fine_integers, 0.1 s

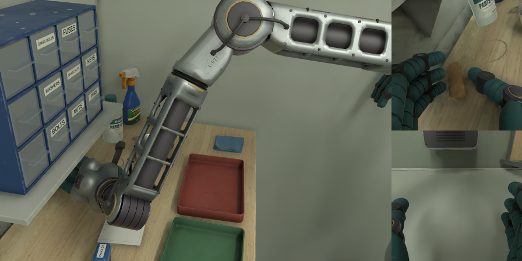R 448 59 240, 0 0 -100, 0 100 0, 202, tips 0 -119 232, 37 116 235, 0 116 235, -37 116 235. L 49 1066 43, 72 60 -34, 41 -77 -49, 47, tips 0 39 232, 37 -36 234, 0 -36 234, -37 -36 234. Camera -722 667 669, 86 10 -49, 15 -99 7
44835,5891,23977,8,-31396,34,20170,0,-11904,23207,3685,11637,23472,0,11637,23472,-3685,11637,23472,4880,106636,4345,-21309,-1610,-12156,4662,0,3856,23219,3685,-3620,23440,0,-3637,23435,-3685,-3637,23436

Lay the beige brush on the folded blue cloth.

44843,5882,23977,3,-31406,17,20170,0,-11900,23209,3685,11633,23473,0,11633,23473,-3685,11633,23473,4860,106556,4325,-21312,-1610,-12155,2406,0,2532,23220,3685,-2393,23442,0,-2460,23437,-3685,-2461,23437
